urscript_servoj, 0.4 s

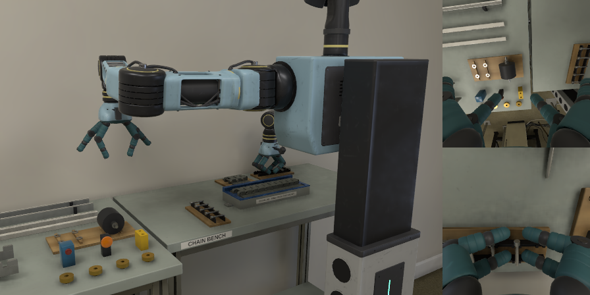R joints 67 31 -83 68 74 -77 -51, 551 -192 13, 0 0 -100, 2 100 0, 14, tips 19 -15 109, 19 15 109, -19 15 109, -19 -15 109. L joints 89 96 -82 109 -88 97 -83, 372 474 221, 0 0 -100, -11 -99 0, 112, tips 19 92 115, 19 -91 115, -19 -32 131, -19 31 132. Torso joints 765. Base. Camera -739 828 483, 83 -51 -22, -52 -85 1
servoj([1.1633, 0.5446, -1.4553, 1.1953, 1.2847, -1.3519, -0.8889]) # right
rq_move(223) # right
set_thumb([0.019, -0.015, 0.109]) # right
set_index([0.019, 0.015, 0.109]) # right
set_middle([-0.019, 0.015, 0.109]) # right
set_ring([-0.019, -0.015, 0.109]) # right
servoj([1.5522, 1.6782, -1.4320, 1.8973, -1.5315, 1.6860, -1.4548]) # left
rq_move(0) # left
set_thumb([0.019, 0.092, 0.115]) # left
set_index([0.019, -0.091, 0.115]) # left
set_middle([-0.019, -0.032, 0.131]) # left
set_ring([-0.019, 0.031, 0.132]) # left
set_torso([0.765])
set_base([0.000, 0.000, 0.0000])

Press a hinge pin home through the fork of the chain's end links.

servoj([1.1525, 0.5371, -1.4581, 1.1836, 1.2788, -1.3392, -0.8905]) # right
set_middle([-0.019, 0.015, 0.110]) # right
set_ring([-0.019, 0.031, 0.131]) # left
set_base([0.000, 0.000, 0.0001])
